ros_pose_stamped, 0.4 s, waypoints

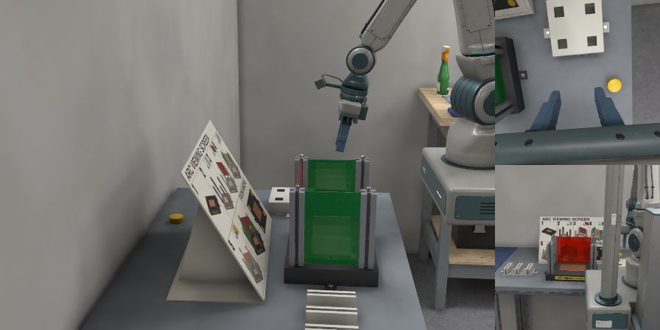R 399 -12 181, 21 -1 -98, -4 -100 0, 44. Base. Camera 495 1586 619, 9 -95 -30, -100 -9 -2
pose: {position: {x: 0.3992, y: -0.0115, z: 0.1807}, orientation: {x: 0.994, y: -0.019, z: 0.104, w: 0.001}}
gripper: {position: 0.0445}
base: {forward: 0.0000, left: 0.0000, turn_left: 0.000}

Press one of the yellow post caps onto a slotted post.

pose: {position: {x: 0.3828, y: -0.0674, z: 0.1373}, orientation: {x: 0.999, y: -0.019, z: 0.040, w: -0.001}}
gripper: {position: 0.0534}
